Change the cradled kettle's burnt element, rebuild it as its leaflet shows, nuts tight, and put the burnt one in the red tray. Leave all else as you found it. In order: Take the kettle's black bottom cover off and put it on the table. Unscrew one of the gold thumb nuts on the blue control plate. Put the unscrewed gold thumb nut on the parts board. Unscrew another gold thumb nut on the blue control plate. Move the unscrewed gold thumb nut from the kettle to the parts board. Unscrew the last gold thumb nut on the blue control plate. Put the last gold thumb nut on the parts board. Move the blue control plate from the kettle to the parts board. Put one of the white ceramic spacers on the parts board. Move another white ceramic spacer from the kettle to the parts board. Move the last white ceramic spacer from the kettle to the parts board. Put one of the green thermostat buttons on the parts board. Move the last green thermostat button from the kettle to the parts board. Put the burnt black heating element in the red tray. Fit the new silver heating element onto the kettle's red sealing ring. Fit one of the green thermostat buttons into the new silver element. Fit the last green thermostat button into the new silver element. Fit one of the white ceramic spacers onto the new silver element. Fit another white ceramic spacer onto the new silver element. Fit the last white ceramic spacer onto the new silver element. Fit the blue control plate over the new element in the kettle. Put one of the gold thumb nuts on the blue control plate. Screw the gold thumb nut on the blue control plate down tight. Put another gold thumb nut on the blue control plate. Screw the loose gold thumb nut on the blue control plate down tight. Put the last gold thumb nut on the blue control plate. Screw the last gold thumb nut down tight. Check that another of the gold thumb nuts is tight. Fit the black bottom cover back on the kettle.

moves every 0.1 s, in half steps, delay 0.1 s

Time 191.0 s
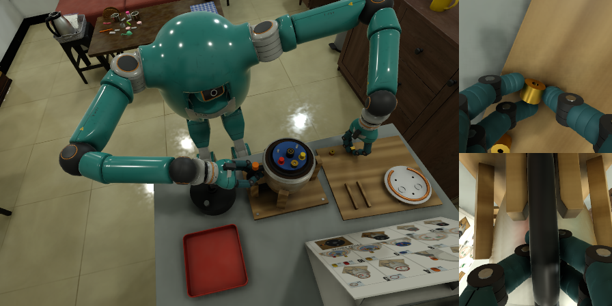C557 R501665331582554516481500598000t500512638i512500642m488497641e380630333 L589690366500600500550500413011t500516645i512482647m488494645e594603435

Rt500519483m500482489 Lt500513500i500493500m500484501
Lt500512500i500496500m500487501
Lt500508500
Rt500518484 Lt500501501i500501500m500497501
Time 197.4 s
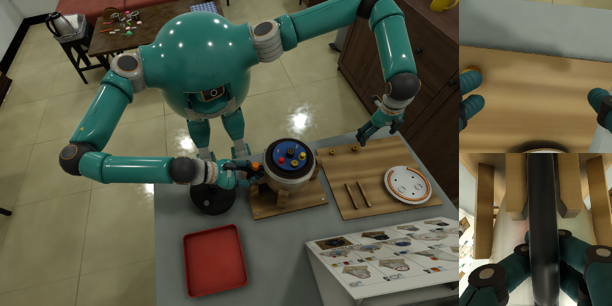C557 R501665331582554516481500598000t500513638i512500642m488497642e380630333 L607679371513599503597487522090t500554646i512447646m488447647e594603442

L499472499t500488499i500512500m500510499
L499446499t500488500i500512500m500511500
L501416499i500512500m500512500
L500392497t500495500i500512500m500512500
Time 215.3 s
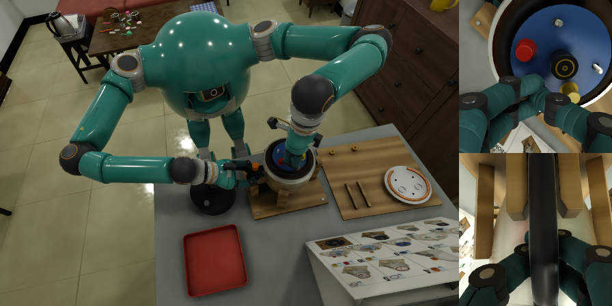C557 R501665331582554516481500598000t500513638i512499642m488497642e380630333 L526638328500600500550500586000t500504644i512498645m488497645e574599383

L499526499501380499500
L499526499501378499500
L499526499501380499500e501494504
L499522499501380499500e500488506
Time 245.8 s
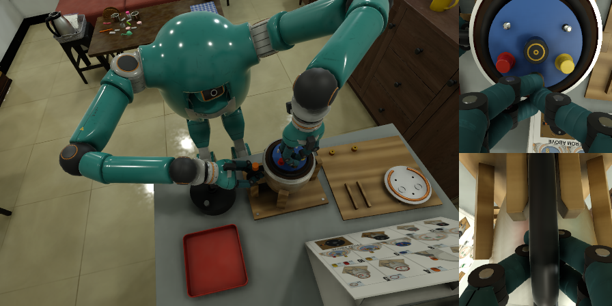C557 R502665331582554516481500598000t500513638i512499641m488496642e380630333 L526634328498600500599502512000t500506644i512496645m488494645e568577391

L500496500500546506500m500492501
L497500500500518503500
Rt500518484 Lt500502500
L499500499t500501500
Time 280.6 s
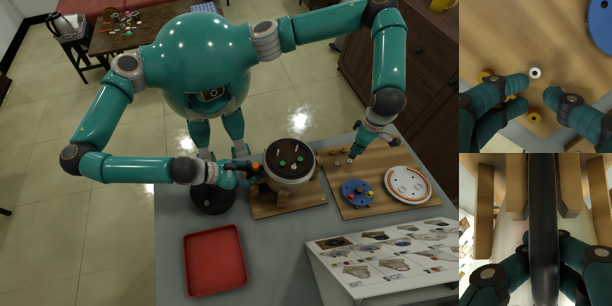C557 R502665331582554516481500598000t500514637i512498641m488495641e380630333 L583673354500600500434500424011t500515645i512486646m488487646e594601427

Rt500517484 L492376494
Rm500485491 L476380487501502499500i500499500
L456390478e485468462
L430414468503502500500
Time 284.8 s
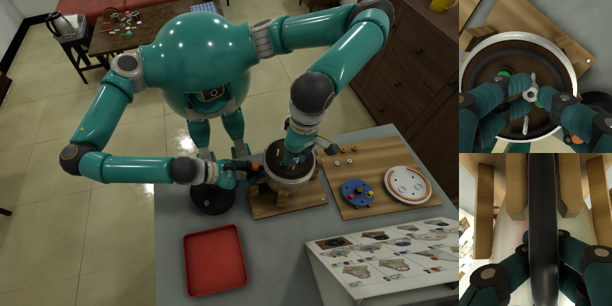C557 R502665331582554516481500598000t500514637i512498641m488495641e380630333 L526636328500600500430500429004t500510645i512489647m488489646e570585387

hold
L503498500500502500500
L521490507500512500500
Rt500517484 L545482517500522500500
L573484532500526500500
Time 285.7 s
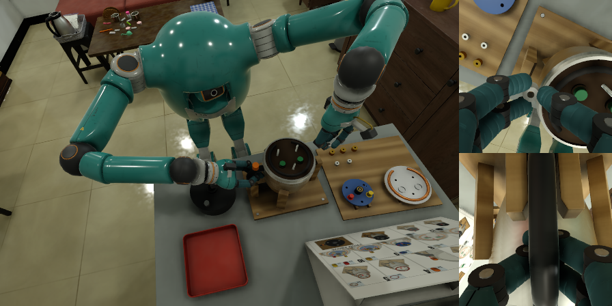C557 R502665331582554516481500598000t500514637i512498641m488495641e380630333 L554633339500600499412500452004t500510645i512489647m488489646e584589406

L611500545501526499500
L611502545500528500500
L610510546500528500500
Rt500517485 L601534541501526499500
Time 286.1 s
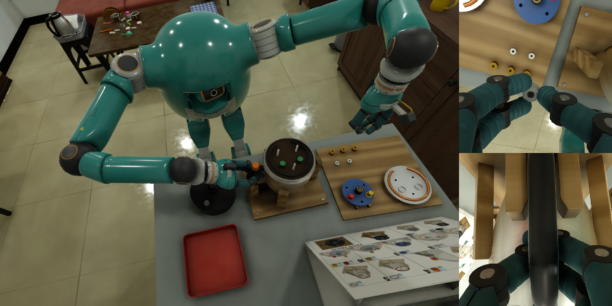C557 R502665331582554516481500598000t500514637i512498641m488495641e380630333 L576633348500600499405500468004t500510645i512489647m488489646e589593418

L587562535501528499500
L561592525500528500500
L535610516500526500500
L517620509500522500500
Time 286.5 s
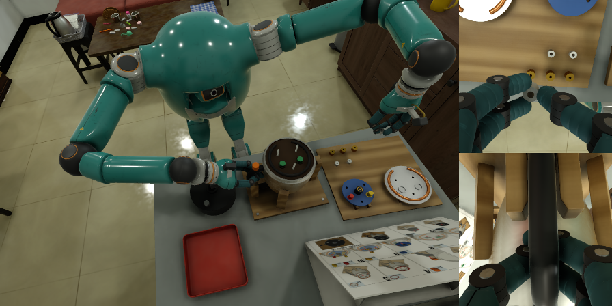C557 R502665331582554516481500598000t500514637i512498641m488495641e380630333 L593653356500600500400500491004t500510645i512489647m488489646e593600430

L506620503500516500500
Rt500518484 L500618500
Ri500484491 L497612500
L497594500e500508483
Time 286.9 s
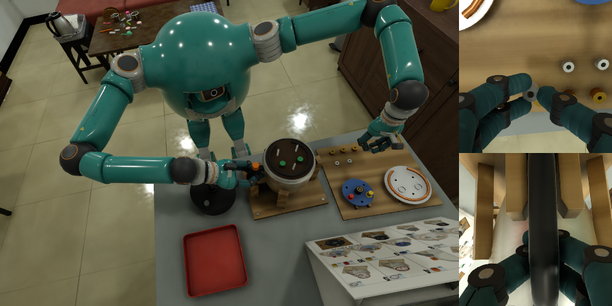C557 R502665331582554516481500598000t500514637i512498641m488495641e380630333 L594679356500600501400500498004t500510645i512489647m488489646e594603429

L497570500e499502484
Rt500517485i500483490 L499540499
L499518501
L500506500
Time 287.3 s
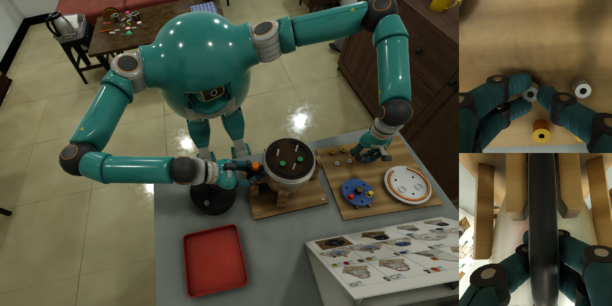C557 R502665331582554516481500598000t500514637i512498641m488495641e380630333 L594689356500600500400500498003t500510645i512489647m488489646e594604426

Rt500517484 L499504499
hold
Rm500485490 Lt500498499m500501500
Lt500499500i500501500
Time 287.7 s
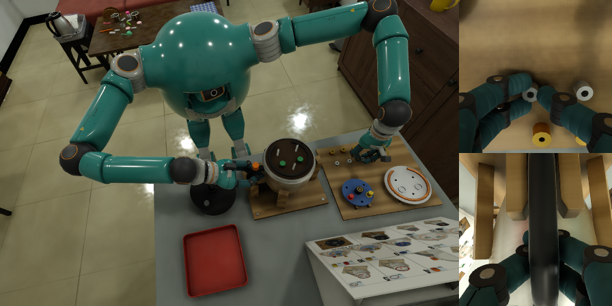C557 R502665331582554516481500598000t500514637i512498641m488495641e380630333 L594690356500600500400500498003t500510645i512489647m488489646e594604426

Lt500501500i500499500m500499500
Rm500486491 Lt500502500i500498500m500498500
Lt500504500i500496500m500496500
Rt500517485m500486492 Li500496500m500496500
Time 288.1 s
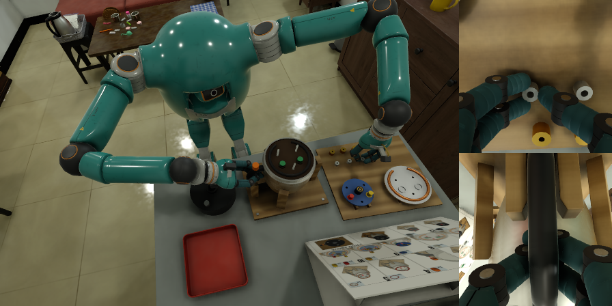C557 R502665331582554516481500598000t500514637i512498641m488494641e380630333 L594690356500600500400500498006t500511645i512487647m488488646e594604426

Lt500504500
Li500499500m500499500
Li500501500
Rm500485491 Li500501500
hold
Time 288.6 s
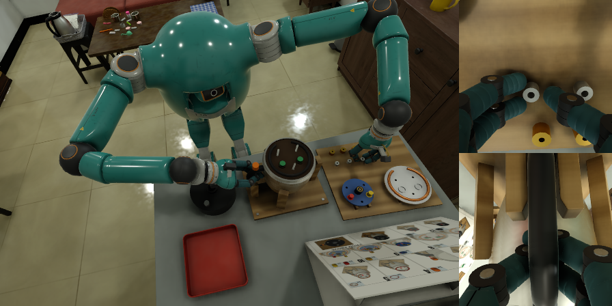C557 R502665331582554516481500598000t500514637i512498641m488495641e380630333 L594690356500600500400500498014t500516645i512485647m488485647e594604426

hold
L500496500
L503492500
Rt500518484 L503488500
L500484500
L497478500
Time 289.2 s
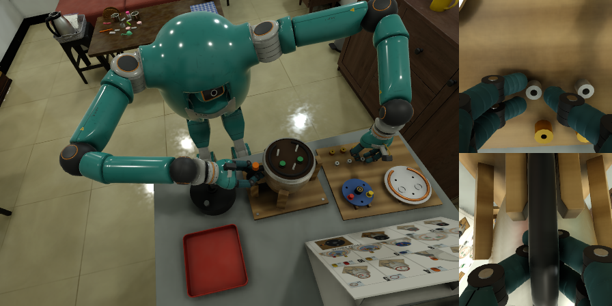C557 R502665331582555516481500598000t500514637i512498641m488495641e380630333 L595688356500600500400500498014t500516645i512485647m488485647e594604427

Rt500517485 L499472499
L499456499
L499436499
L499410499
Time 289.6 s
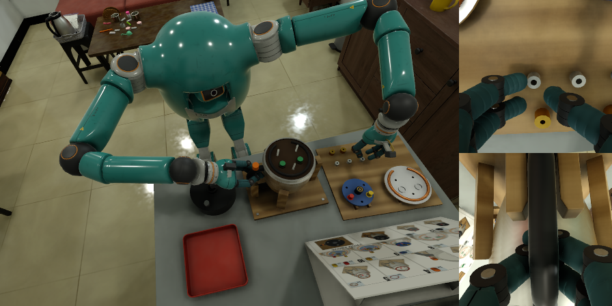C557 R502665331582554516481500598000t500514637i512498641m488495641e380630333 L594682356500600500400500498014t500516645i512485647m488485647e594603428

L500384497500502500500
L496374499500512500500
Rt500517484i500483489 L487372496501522499500
L469378488501528499500
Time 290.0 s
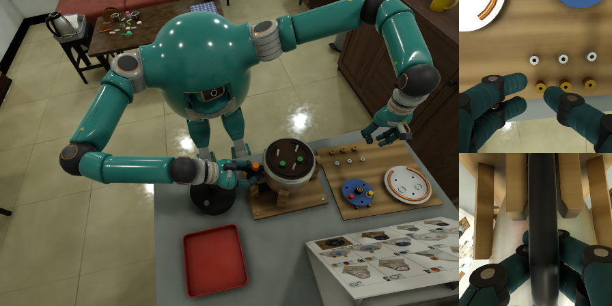C557 R502665331582554516481500598000t500514638i512498641m488495641e380630333 L594655356500600499400500503014t500516645i512485647m488485647e593600431

L445390478500530500500
Ri500484490 L417422469501530501500e485470453
L394452461503532500500
L380476458501532499500
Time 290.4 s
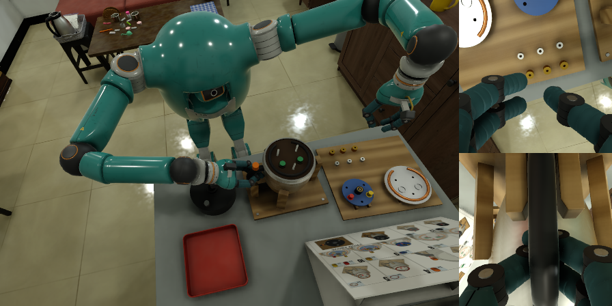C557 R502665331582555516481500598000t500514637i512498641m488495641e380630333 L583636352500600499403500523014t500516645i512485647m488485647e592596424

Rt500517485 L379496456500530500500
L379502456501530501500
L376502456501532501500e461476426
L383502458499532501500e457474430
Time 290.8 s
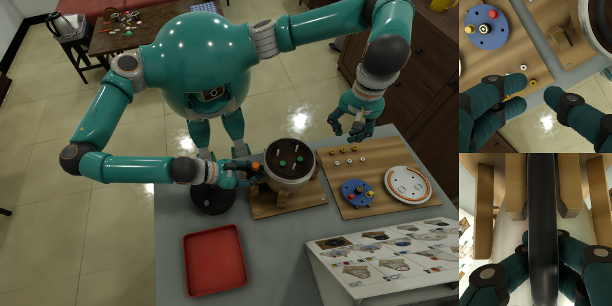C557 R502665331582555516481500598000t500514637i512498641m488494641e380630333 L557633343500600500411500545014t500516645i512485647m488485647e586591409

L394504464499530501500
L422512472499526501500
L451520481501522501500
L477514491
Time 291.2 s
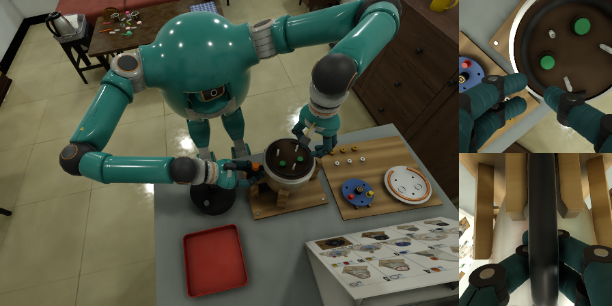C557 R502665331582554516481500598000t500514637i512498641m488495641e380630333 L534635334500600500424500565014t500516645i512485647m488485647e576587393

L492504497499504501500
hold
Rt500518483
Rt500518484 L499502501
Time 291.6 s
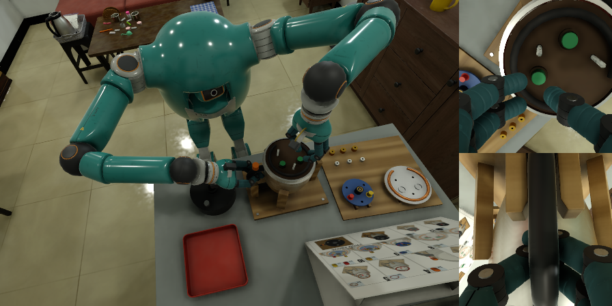C557 R502665331582555516481500598000t500514637i512498641m488494641e380630333 L532636334500600500427500568014t500516645i512485647m488485647e576588393

Rt500517485 L494518506
L491534508500498500500
L494544506
L497544503
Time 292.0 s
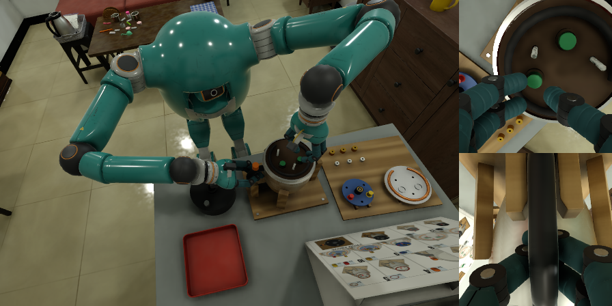C557 R502665331582554516481500598000t500514637i512498641m488495641e380630333 L531641335500600500426500568014t500516645i512485647m488485647e578590393

L497528500
hold
hold
Lt500496500i500504500m500502501
Lt500495500i500505500m500503501
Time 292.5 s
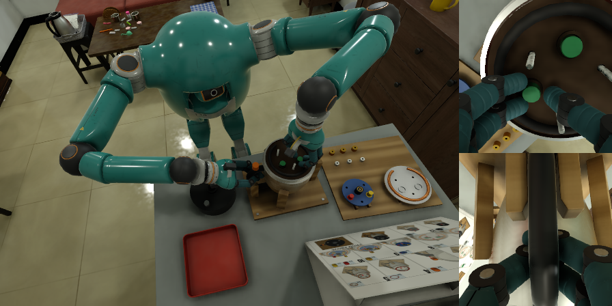C557 R502665331582554516481500598000t500514638i512498641m488495641e380630333 L531646335500600500426500568013t500516645i512485647m488487646e578591393

Lt500495500i500505500m500499501
Lt500499500i500501500m500501500
Lt500497498i500504498m500503499
Lt500496498
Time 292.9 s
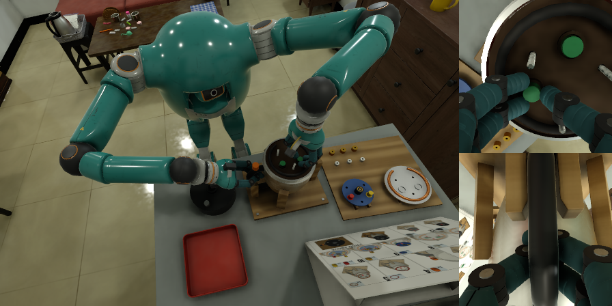C557 R502665331582554516481500598000t500514637i512498641m488494641e380630333 L531646335500600500426500568008t500512646i512487648m488487647e578591393

Li500505498
hold
L497498500
L497496500t500497499
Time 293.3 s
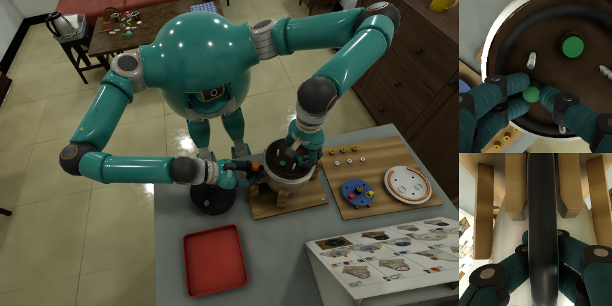C557 R502665331582554516481500598000t500514637i512498641m488494641e380630333 L531646335500600500426500568007t500512645i512487647m488488647e578591393

L499490499
Rm500485490 L499484499
L499478499
L499472499
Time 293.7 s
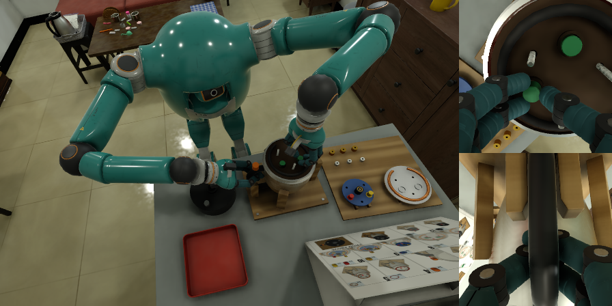C557 R502665331582554516481500598000t500514638i512498641m488494641e380630333 L531643335500600500426500568007t500512645i512488647m488488647e578590393

Rm500486491 L499466499e492484500
L499466499e490480501
L499478501e496490501
hold
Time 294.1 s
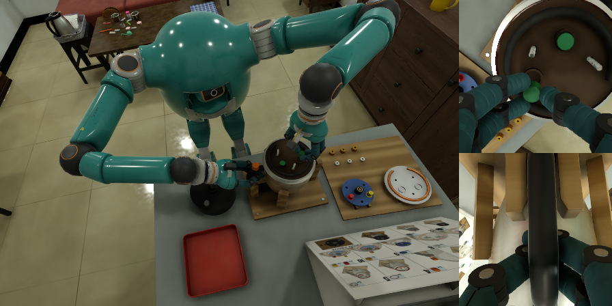C557 R502665331582554516481500598000t500514637i512498641m488494641e380630333 L531636335500600500426500568007t500512645i512488647m488488647e577587394

hold
L499500499
L503498500
L521490510501504499500
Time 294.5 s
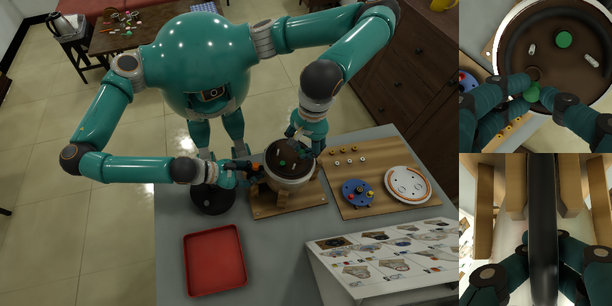C557 R502665331582554516481500598000t500514637i512498641m488494641e380630333 L531636335500600500426500568007t500512645i512488647m488488647e577587394

L546482522501510499500
L577482536500512500500
L603490548500512500500
L614496553500512500500
